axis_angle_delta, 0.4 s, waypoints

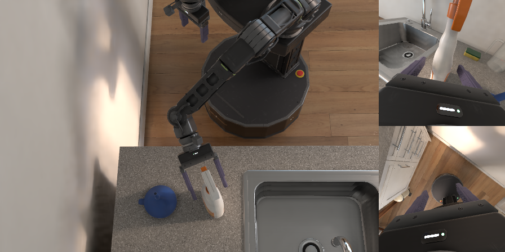R 390 13 228, 0 0 -100, 0 -100 0, 84. L 727 419 100, 34 84 -42, 93 -38 0, 96. Camera 932 694 1522, -20 -31 -93, -72 69 -7

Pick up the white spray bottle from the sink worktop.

right position: 0.0 0.0 0.0; rotation: 0.74 -0.63 -0.24 0.1
left position: 1.7 4.2 -3.1; rotation: -0.58 -0.14 -0.80 0.7
